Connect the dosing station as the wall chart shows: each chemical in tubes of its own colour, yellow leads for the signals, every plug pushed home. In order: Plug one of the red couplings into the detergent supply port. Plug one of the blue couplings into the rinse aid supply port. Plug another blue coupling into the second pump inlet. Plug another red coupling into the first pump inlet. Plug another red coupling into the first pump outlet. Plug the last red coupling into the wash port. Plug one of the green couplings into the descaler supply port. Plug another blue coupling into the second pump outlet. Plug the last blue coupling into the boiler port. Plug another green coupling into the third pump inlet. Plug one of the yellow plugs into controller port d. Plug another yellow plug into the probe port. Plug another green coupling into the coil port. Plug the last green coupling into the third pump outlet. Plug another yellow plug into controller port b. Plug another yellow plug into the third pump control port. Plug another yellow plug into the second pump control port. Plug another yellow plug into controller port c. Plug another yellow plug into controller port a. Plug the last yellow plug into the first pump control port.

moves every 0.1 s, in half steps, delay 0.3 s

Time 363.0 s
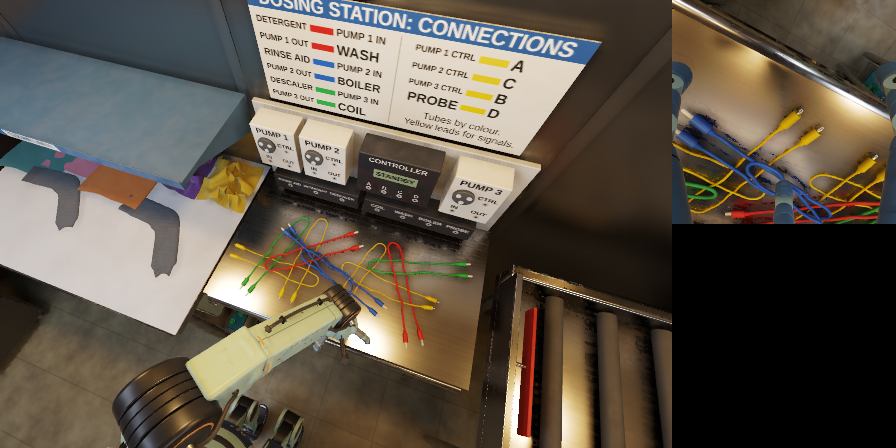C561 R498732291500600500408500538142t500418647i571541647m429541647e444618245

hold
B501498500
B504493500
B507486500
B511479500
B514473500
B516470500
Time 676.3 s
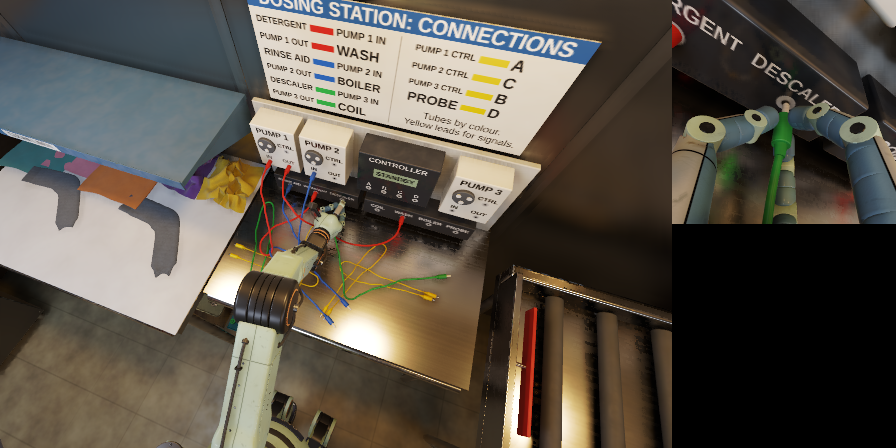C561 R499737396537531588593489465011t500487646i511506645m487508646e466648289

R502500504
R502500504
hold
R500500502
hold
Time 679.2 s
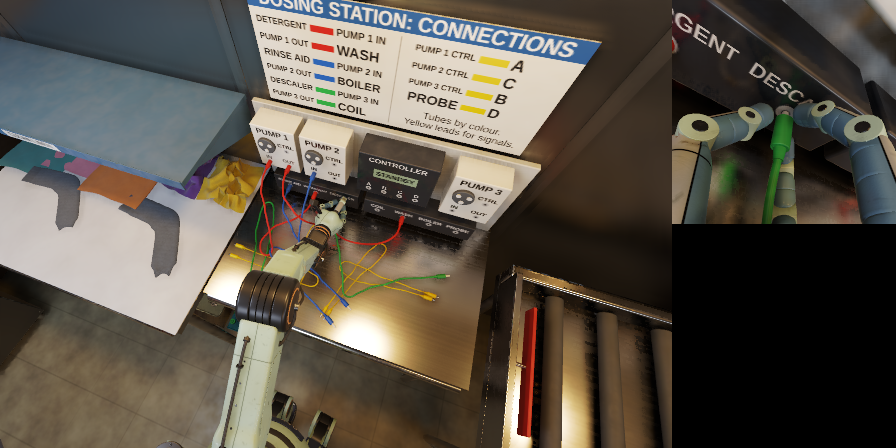C561 R499737399537531588593489465021t500481646i516509646m484509647e466649290

R500500498
R498502496
R499502494
R497500492
R499500492
R499500492
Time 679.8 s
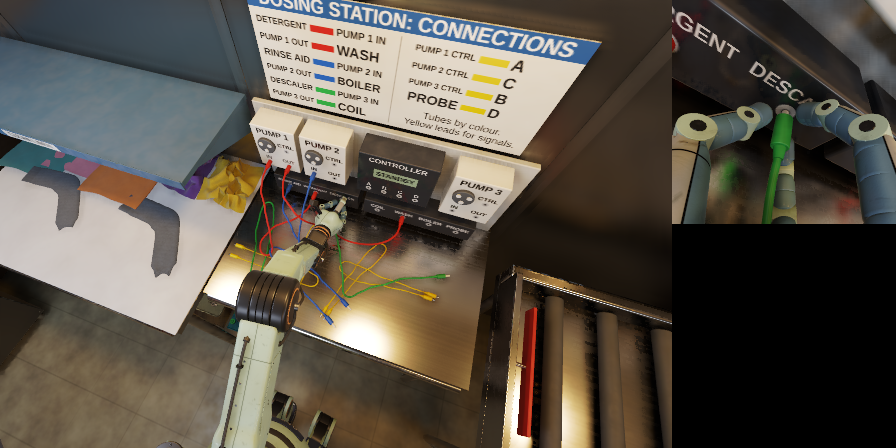C561 R499737398537531588593489465023t500481646i517510646m483510647e466649290

R498500496
hold
hold
hold
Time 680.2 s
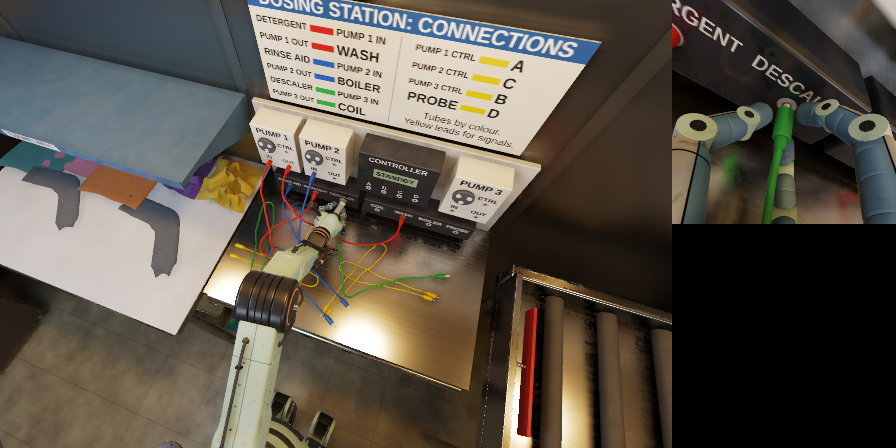C561 R499737397537531588593489465023t500481646i517510646m483510647e466648289

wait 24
R500502498
hold
hold
hold
Rt500501500i499500500m501500500
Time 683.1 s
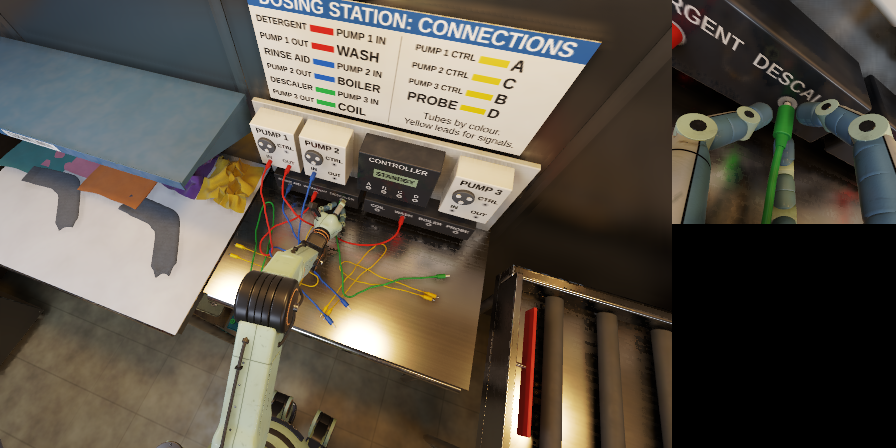C561 R499737396537531588593489465023t500481646i517510646m483510647e466648289

Rt500505500i496498500m504498500
hold
Rt500505500i496497500m504497500
Rt500505500i496497500m504497500
Rt500503500i496497500m501500500
Rt500499500i498499500
R500500500t500514493i484491490m518490490
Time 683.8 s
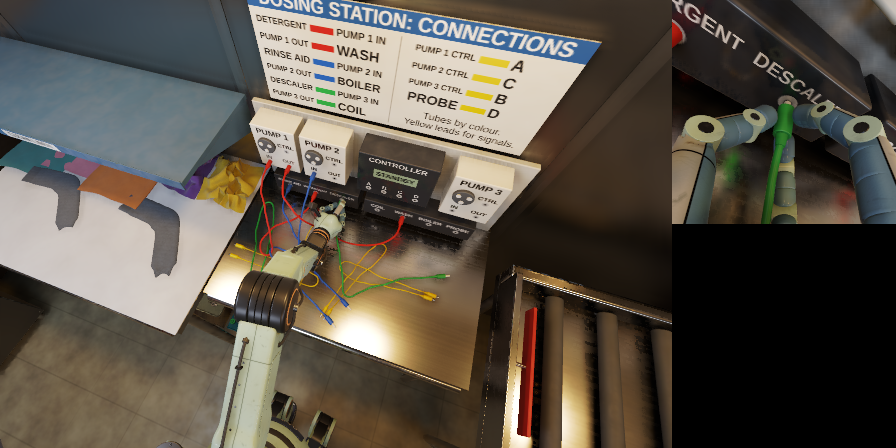C561 R499737396537531588593489465015t500486647i514508646m486508647e466648289

Rt500525485i472484478m530482478
Ri472484478m530483478
Rm528483478
hold
